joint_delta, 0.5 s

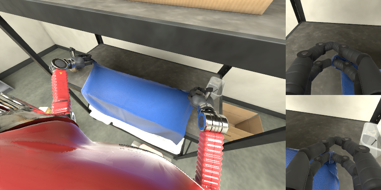R joints -4 -1 -17 127 -7 -54 90, 520 -100 994, 91 19 -37, 23 -97 6, 0, tips 18 -2 147, 18 6 149, -18 3 145, -18 -13 148. L joints 6 28 44 86 -117 55 -136, 520 670 990, 93 7 -35, 7 -100 0, 0, tips 18 4 146, 18 -5 148, -18 -9 144, -18 7 143. Torso joints 522. Head 25 54. Camera 85 30 1436, 53 24 -81, 42 -91 0

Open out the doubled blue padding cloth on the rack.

R500500500500498500500500t500532477i500453461m500462471r500547465 L500500500499500499499500t500469478i500545462m500536475r500465475
